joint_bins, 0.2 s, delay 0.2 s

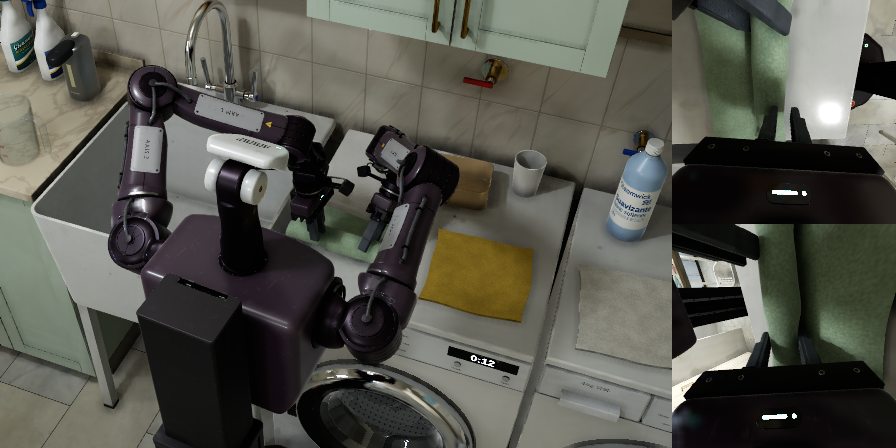R joints 114 1 -143 67 -69 83 57, 455 -72 35, -65 17 -74, 74 -5 -67, 37. L joints 123 25 -115 111 -61 25 85, 430 38 57, 0 -13 -99, -100 5 0, 18. Torso joints 616. Base. Camera -737 -508 1361, 65 28 -70, 41 -91 1

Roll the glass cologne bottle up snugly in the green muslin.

128 128 128 128 128 128 128 116 128 128 128 128 128 128 128 42 128 128 128 128
